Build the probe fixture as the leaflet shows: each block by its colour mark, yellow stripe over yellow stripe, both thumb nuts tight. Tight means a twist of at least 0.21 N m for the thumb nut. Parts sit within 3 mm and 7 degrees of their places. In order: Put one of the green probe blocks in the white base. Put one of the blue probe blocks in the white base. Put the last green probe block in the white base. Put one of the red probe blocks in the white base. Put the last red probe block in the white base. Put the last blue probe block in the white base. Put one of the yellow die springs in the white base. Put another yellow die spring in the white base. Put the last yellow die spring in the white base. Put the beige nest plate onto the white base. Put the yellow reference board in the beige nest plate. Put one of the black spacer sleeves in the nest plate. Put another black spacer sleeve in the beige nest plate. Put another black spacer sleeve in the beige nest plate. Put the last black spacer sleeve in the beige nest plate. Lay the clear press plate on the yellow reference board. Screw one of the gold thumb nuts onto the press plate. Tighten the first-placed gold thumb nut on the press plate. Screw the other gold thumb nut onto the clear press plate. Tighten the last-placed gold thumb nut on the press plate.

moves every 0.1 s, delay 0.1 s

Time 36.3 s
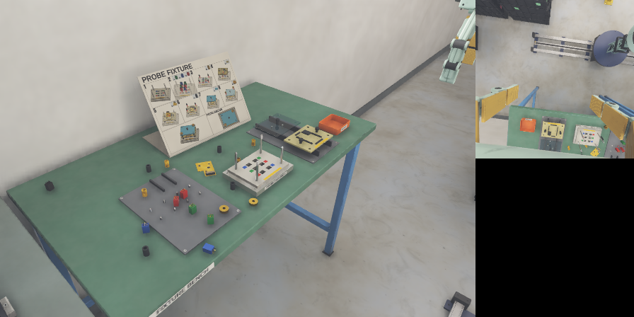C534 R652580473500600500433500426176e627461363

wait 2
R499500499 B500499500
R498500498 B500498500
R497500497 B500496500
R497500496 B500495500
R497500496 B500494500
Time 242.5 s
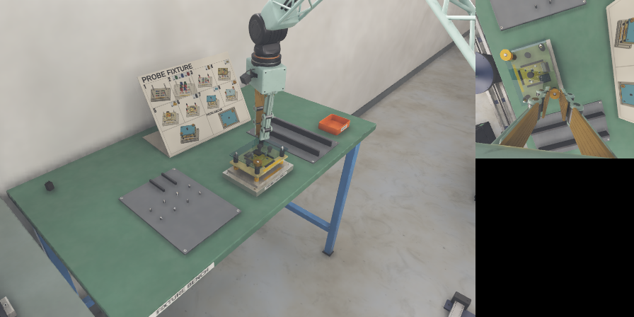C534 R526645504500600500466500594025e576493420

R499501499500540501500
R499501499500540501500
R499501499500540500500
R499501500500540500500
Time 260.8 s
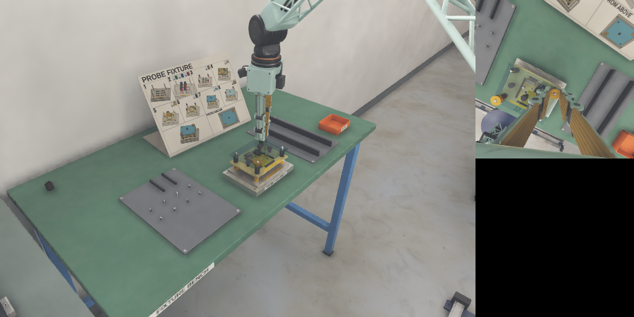C534 R526645504500600500544500590025e576493420

R499500499500523500500
R499500499500513500500
hold
hold
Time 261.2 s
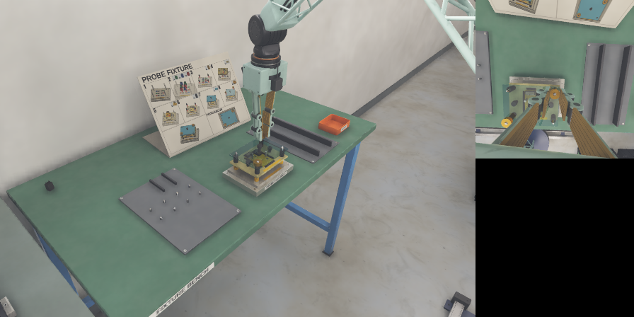C534 R526645504500600500573500568025e575493420

R499500500500499501515
R499500500500499501510
hold
R500500500
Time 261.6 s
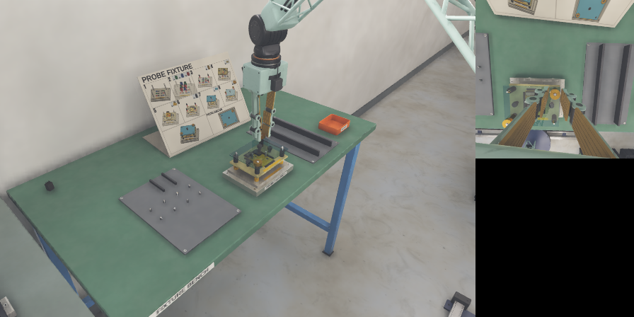C534 R526645503500600500574500567039e576493420

hold
hold
R500500500500499500500
R500500500500486500500
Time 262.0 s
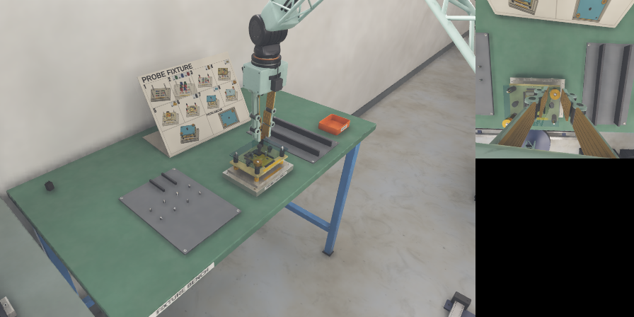C534 R526645503500600500574500567035e576493420

R500500500500470500500
R500500500500461500500
R500500500500459500500
R500500500500460500500
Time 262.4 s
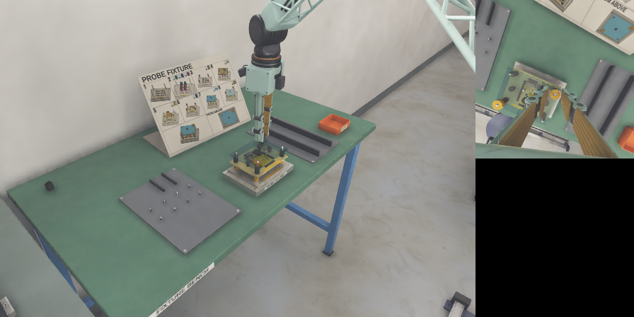C534 R526645503500600500537500593035e576493420

R500500500500460500500
R500500500500460500500
R500500500500460500500
R500500500500460500500
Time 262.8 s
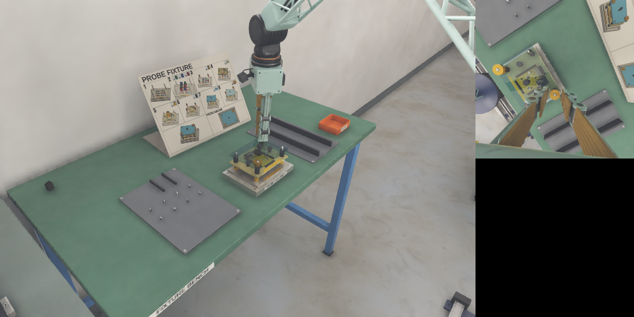C534 R526645503500600500477500597035e576493420

R500500500500460500500
R500500500500460500500
R500500500500460500500
R500500500500460500500
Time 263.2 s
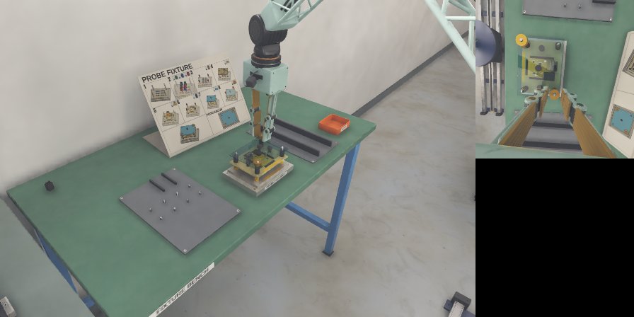C534 R526645504500600500424500565035e576493420

R500500500500460500500
R501500500500460500500
R501500500500461500500
R500500500500460500500
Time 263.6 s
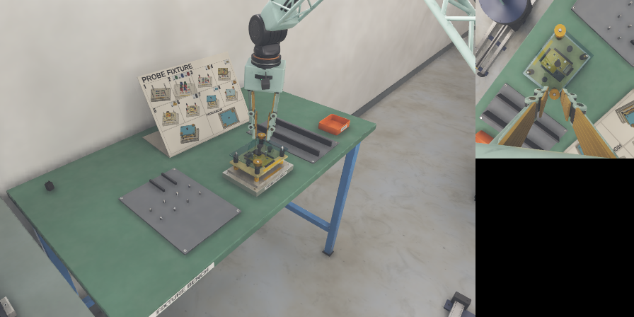C534 R526645504500600500401500510035e576493420

R500500500500460500500
R500500500500460500500
R500500500500460500500
R500500500500460500500
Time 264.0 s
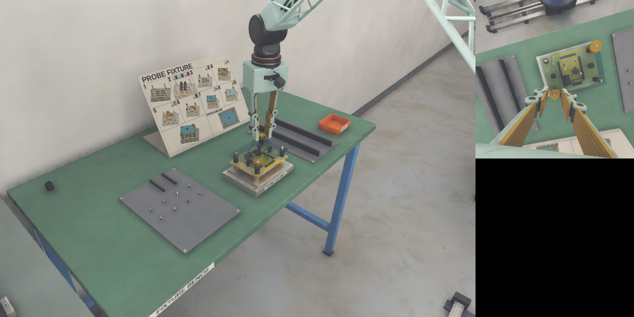C534 R526645504500600500413500451035e576494420

R500500500501460500500
R500500500501460500500
R500500499500460500500
R500500500500460500500
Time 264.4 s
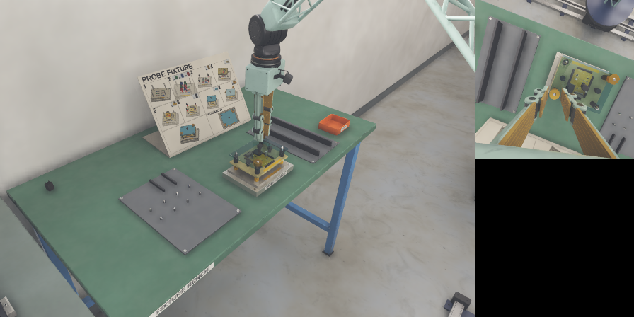C534 R526645503500600500457500410035e576493420

R500500500500460500500
R500500500500460500500
R499500500500460500500
R500500500500460500500
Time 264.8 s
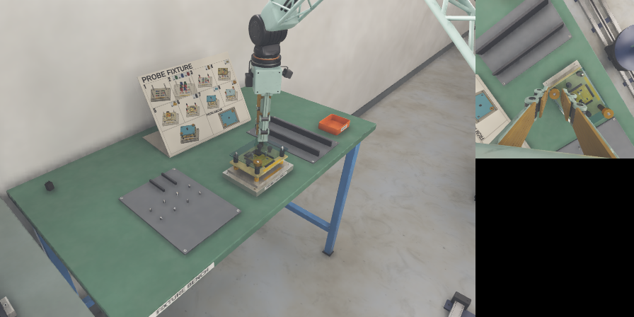C534 R526645503500600500510500400035e576493420

R500500500500460500500
R500500500500460500500
R500500500500460500500
R500500500500460500500
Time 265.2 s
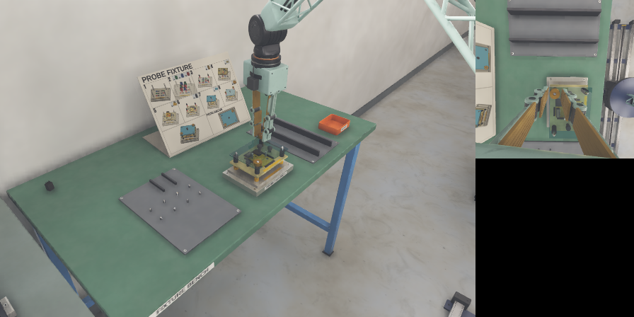C534 R526645503500600500571500430035e576493420

R500500500500460500500
R500500500500462500500
R500500500500470500500
R500500500500479500475
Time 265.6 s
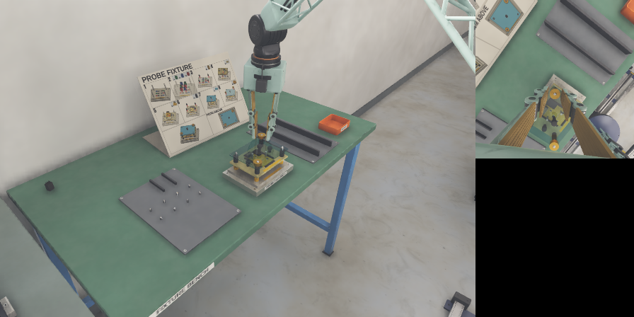C534 R526645503500600500598500481035e576493420

R500500500500489500500
hold
hold
hold
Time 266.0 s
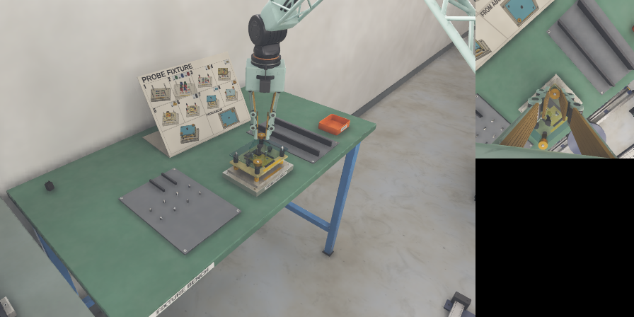C534 R526645503500600500600500495025e576493420

hold
R500500500500503500500
R500500500500517500500
R500500500500532500500
R500500500500539500500
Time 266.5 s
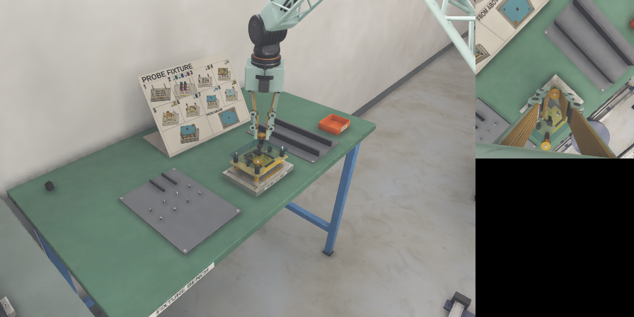C534 R526645503500600500599500484025e576493420

R500500500500540500500
R500500500500540500500
R500500500500540500500
R500500500500540500500
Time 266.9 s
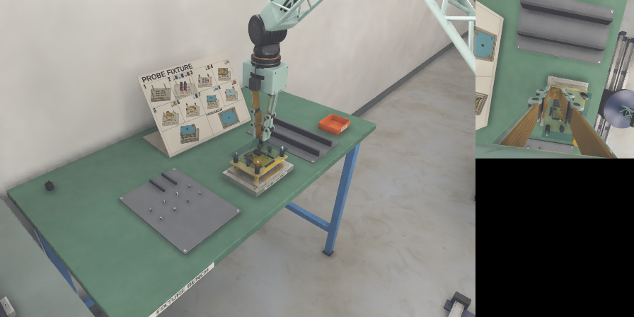C534 R526645504500600500572500431025e576493420

R500500500500540500500
R500500500500540500500
R500500500500540500500
R500500499500540500500
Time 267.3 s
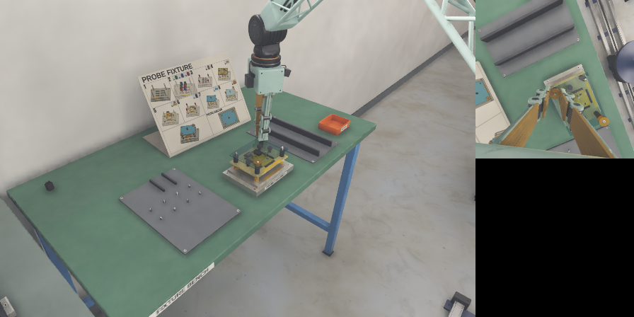C534 R526645504500600500519500402025e576494420

R500500499500540500500
R500500499500540500500
R500500499500540500500
R500500499500540500500
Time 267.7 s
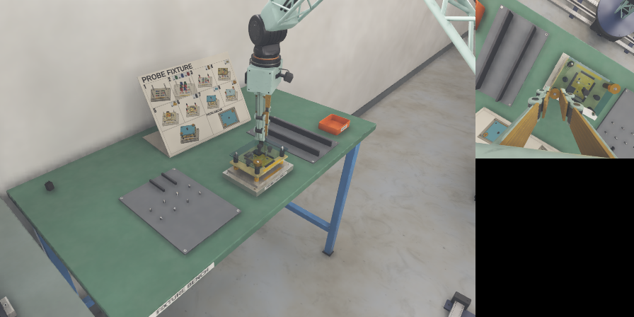C534 R526645504500600500459500409025e576494420

R500500499500540500500
R500500499500540500500
R500500499500540500500
R500500499500540500500
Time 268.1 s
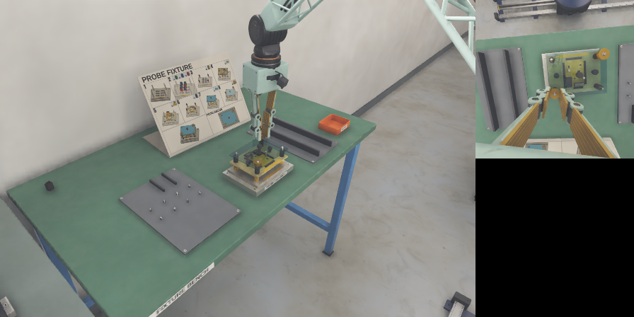C534 R526645504500600500414500449025e576494420

R500500499500540500500
R500500499500540500500
R499500499500540500500
R499500499500540500500
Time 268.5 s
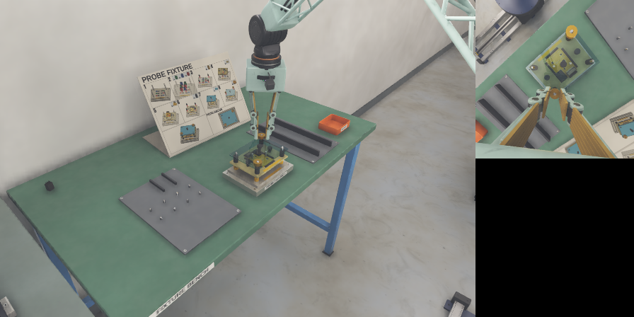C534 R526645504500600500400500508025e576493420

R499500499500540500500
R499500499500540500500
R499500499500540500500
R499500499500540500500
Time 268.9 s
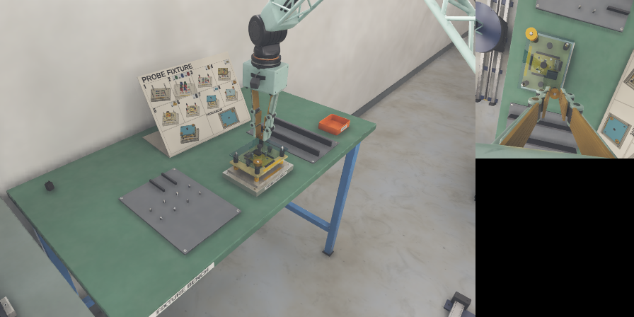C534 R526645504500600500423500564025e576493420

R499500499500540501500
R499500499500540501500
R499500499500539501500
R499500499500540500500
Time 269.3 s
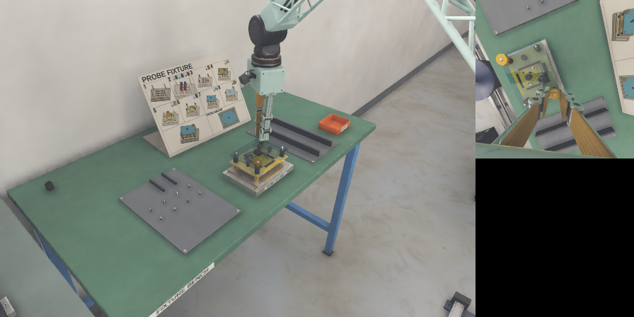C534 R526645504500600500475500597025e576493420

R499500499500540500500
R499500499500540501500
R499500500500540501500
R499500500500537501500
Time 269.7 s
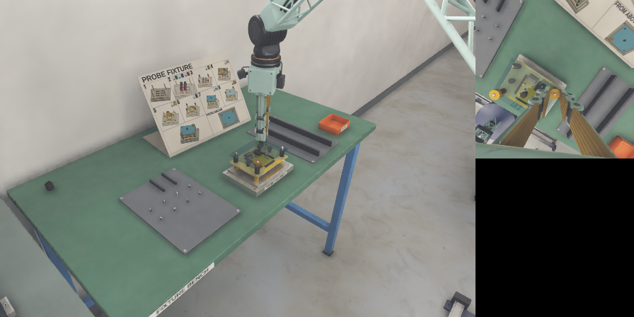C534 R526645504500600500535500594025e576493420

R499500500500528500500
R499500500500519500500
R499500500500509500500
hold
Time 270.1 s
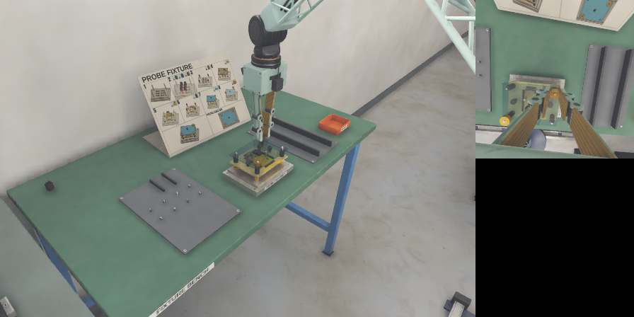C534 R526646504500600500572500570025e576493420

hold
R499500500500500500515
R499500500500500500510
hold
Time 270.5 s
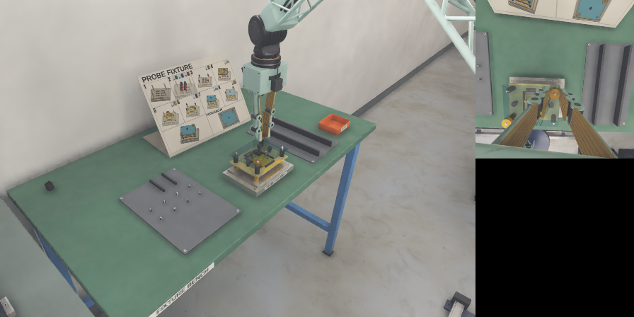C534 R526645504500600500574500568033e576493420

hold
hold
hold
R500500500500495500500
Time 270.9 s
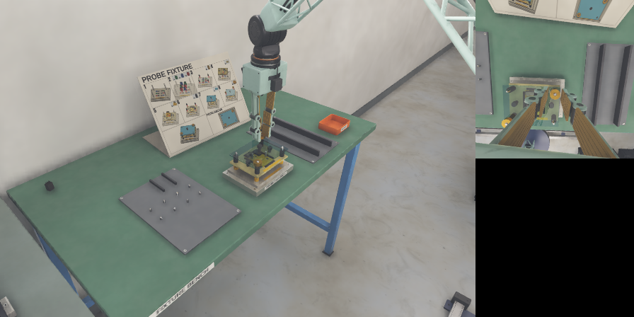C534 R526646504500600500573500568036e575494420

R500500500500480500500
R500500500500466500500
R500500500500460500500
R500500500500459500500
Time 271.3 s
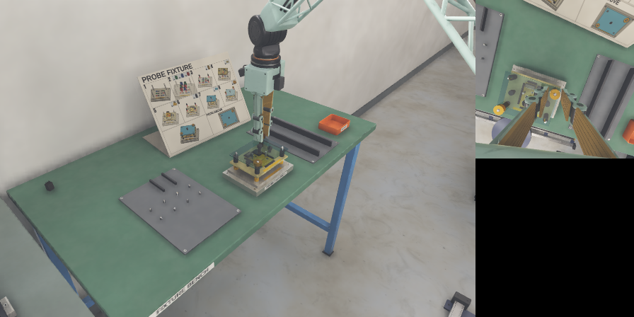C534 R526646504500600500545500589035e575494420

R500500500500460500500
R500500500500460500500
R500500500500460500500
R500500500500460500500
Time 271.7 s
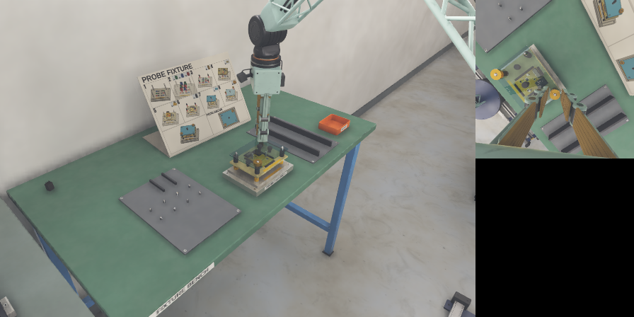C534 R526646503500600500485500599035e575493420

R500500500500460500500
R500500500500460500500
R500500500500460500500
R500499500500460500500
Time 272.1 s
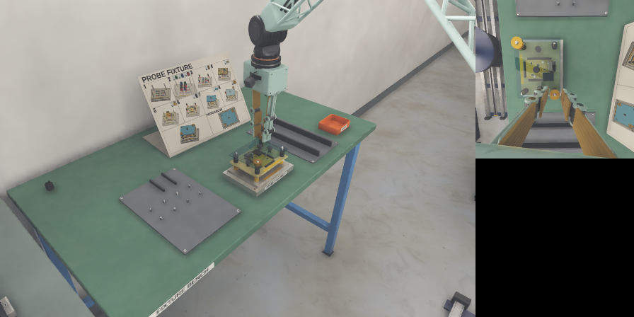C534 R526646503500600500430500572035e576493420

R500500500500460500500
R500500500500460500500
R500500500500460500500
R500500500500460500500
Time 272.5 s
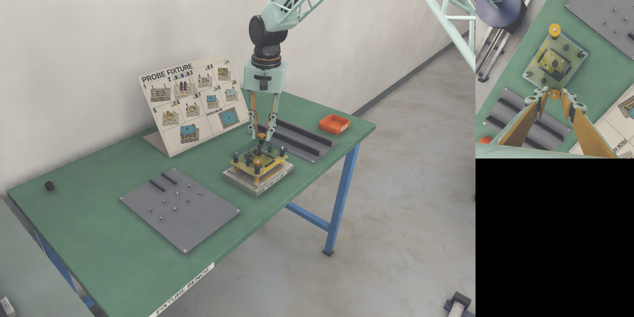C534 R526646503500600500402500518035e576493420

R500500501500460500500
R500500501500460499500
R500500500500460499500
R500500499500460500500
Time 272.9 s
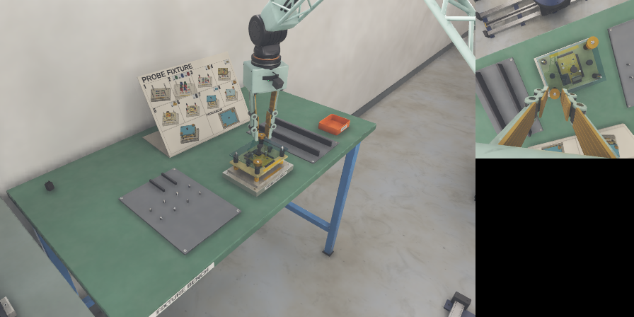C534 R526645504500600500409500458035e576493420

R500500499500460500500
R500500500500460500500
R500500500500460500500
R500500500500460500500
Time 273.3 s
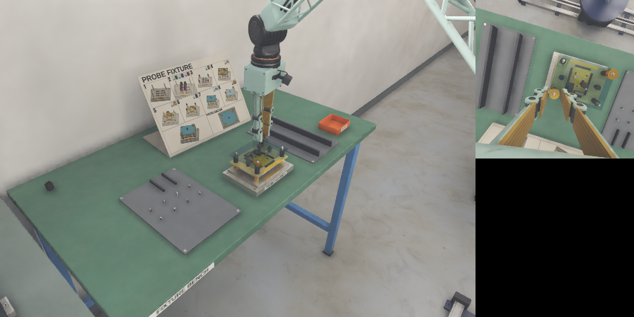C534 R526645503500600500450500413035e576493420

R500500500500460500500
R500500500500460500500
R500500500500460500500
R500500500500460500500
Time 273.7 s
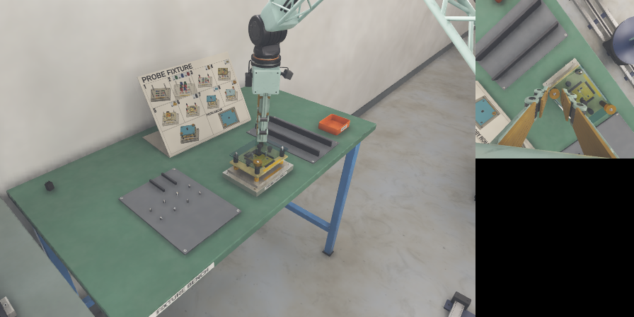C534 R526645503500600500509500400035e576493420

R500500500500460500500
R500500500500460500500
R500500500500460500500
R500500500500460500500
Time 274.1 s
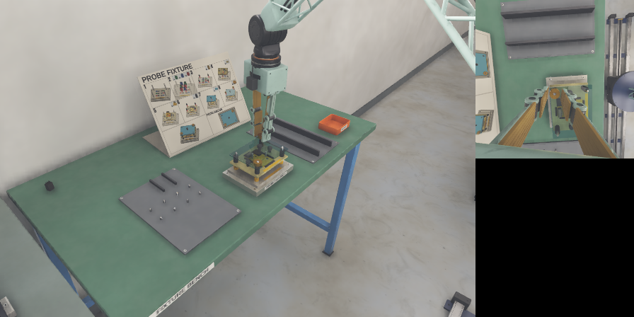C534 R526645503500600500565500424035e576493420

R500500500500461500500
R500500500500460500500
R500500500500464500500
R500500500500473500500
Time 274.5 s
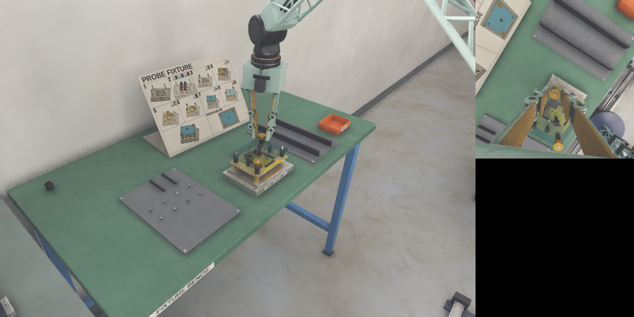C534 R526646504500600500597500475035e575494420

R500500500500484500475
R500500500500493500500
hold
hold
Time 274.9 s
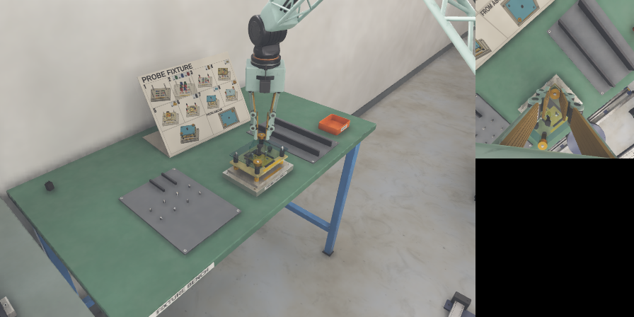C534 R526646504500600500600500496026e575494420

hold
hold
R500500500500508500500
R500500500500524500500
R500500500500536500500
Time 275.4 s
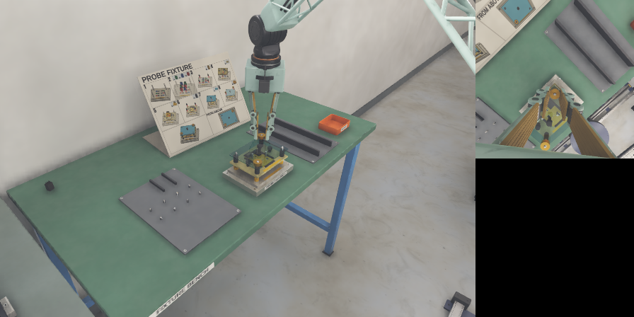C534 R526646504500600500599500486025e575494420

R500500500500540500500
R500500500500540500500
R500500500500540500500
R500500500500540500500
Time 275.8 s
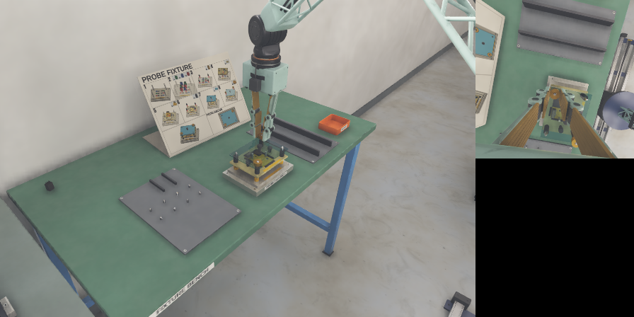C534 R526646504500600500574500432025e575494420

R500500500500540500500
R500500500500540500500
R500500499500540500500
R500500499500541500500
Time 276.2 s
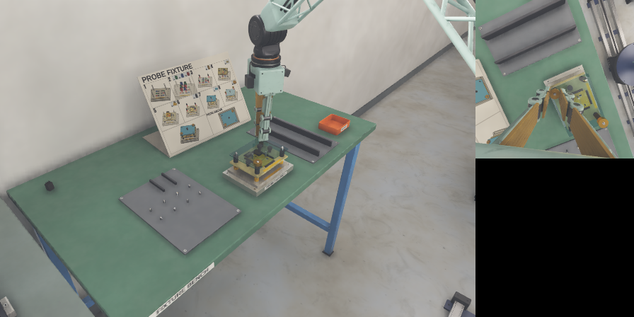C534 R526646504500600500529500404025e576494420

R500500499500540500500
R500500499500540500500
R500500499500540500500
R500500499500540500500
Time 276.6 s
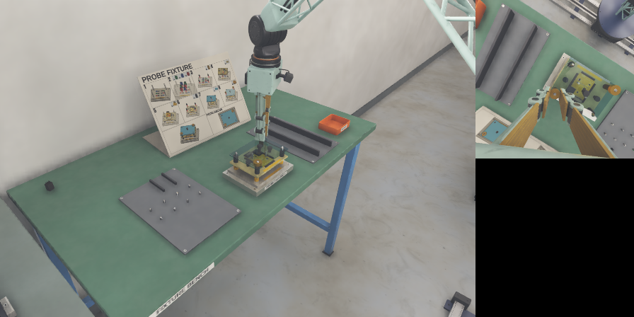C534 R526646504500600500461500408025e576494420

R500500499500540500500
R500500499500540500500
R500500499500541500500
R500500499500540500500
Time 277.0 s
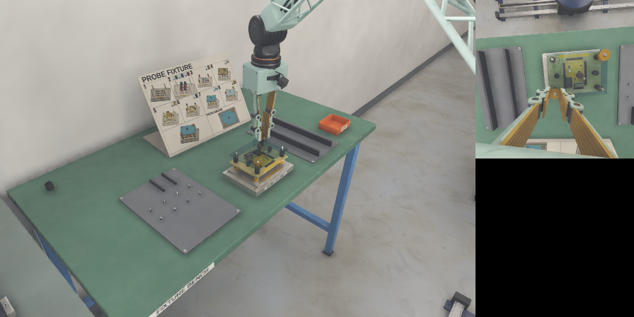C534 R526646504500600500415500448025e576494420

R500500499500540500500
R500500499500540500500
R500500499500540500500
R499500499500540500500
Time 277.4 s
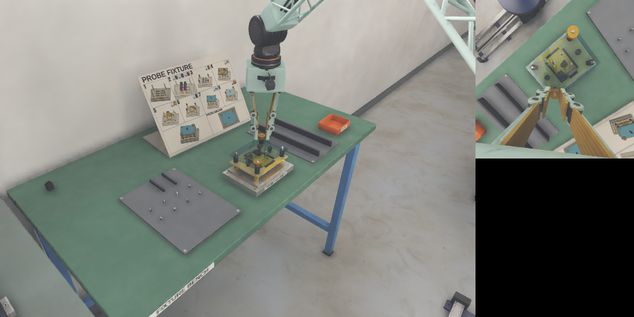C534 R526646504500600500400500507025e576494420

R499500499500540500500
R499500499500540500500
R499500499500540500500
R499500499500540500500
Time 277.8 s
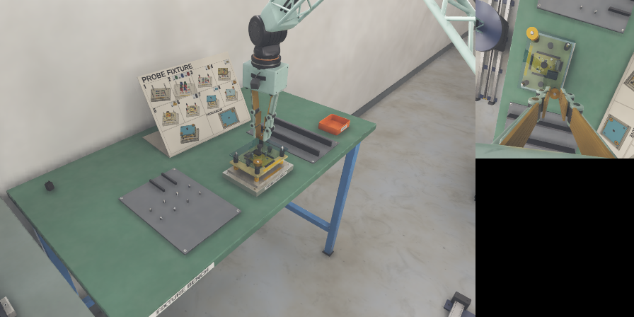C534 R526646504500600500422500563025e576494420

R499500499500539500500
R499500499500535501500
R499500499500531501500
R499500499500527500500
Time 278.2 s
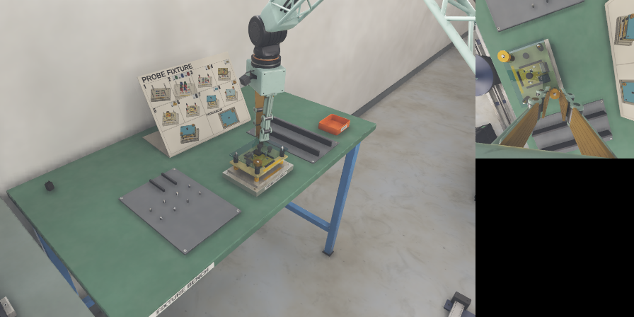C534 R526646504500600500467500595025e576494420

R499500499499523500500
R499500499499518501500
R499500499500512501500
R500500499500506500500
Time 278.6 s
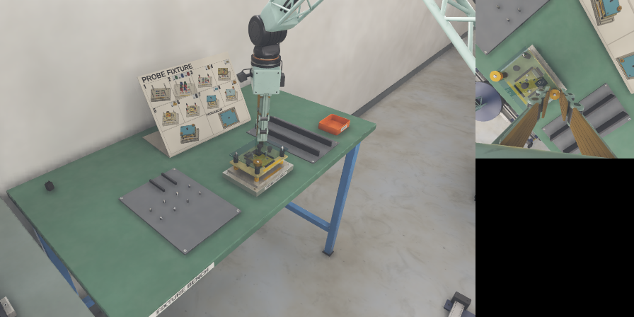C534 R526646504500600500498500600026e575494420

hold
hold
R500500499500501500514
R500500499500501500508
